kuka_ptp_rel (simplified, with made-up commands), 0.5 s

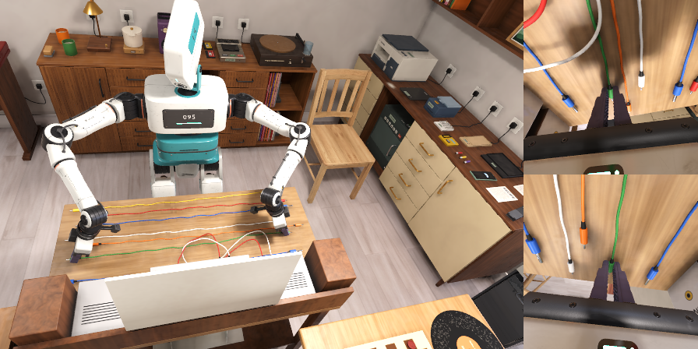R joints 100 44 -122 77 -98 81 -55, 537 -436 16, 0 -42 -91, 100 0 0, 10. L joints 98 42 -116 85 78 -85 130, 529 376 16, 4 42 -91, -100 9 0, 10. Torso joints 303. Base. Camera 1222 -79 1151, -65 27 -71, 23 96 16

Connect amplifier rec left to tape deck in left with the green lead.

R: PTP_REL {A1 4.62, A2 0.78, A3 1.33, A4 3.19, A5 1.18, A6 3.99, A7 -1.08}
R: GRIP(0.4)
L: PTP_REL {A1 4.73, A2 -0.58, A3 0.49, A4 2.35, A5 2.88, A6 -3.43, A7 -0.25}
L: GRIP(0.0)
